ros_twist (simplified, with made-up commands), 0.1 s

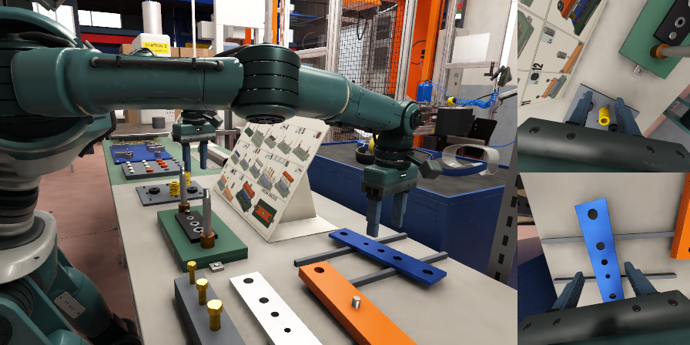R 617 -327 75, 0 0 -100, -98 -17 0, 70. L 371 140 112, 0 0 -100, -96 -26 0, 39. Base. Camera 127 -758 337, 43 87 -25, 90 -44 1

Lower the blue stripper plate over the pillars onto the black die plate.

right_twist: {linear: {x: 0.000, y: 0.000, z: -0.030}, angular: {x: 0.00, y: 0.00, z: 0.00}}
right_gripper: {position: 0.070}
left_twist: {linear: {x: 0.000, y: 0.000, z: 0.000}, angular: {x: 0.00, y: 0.00, z: 0.00}}
left_gripper: {position: 0.039}
cmd_vel: {linear: {x: 0.000, y: 0.000}, angular: {z: 0.00}}
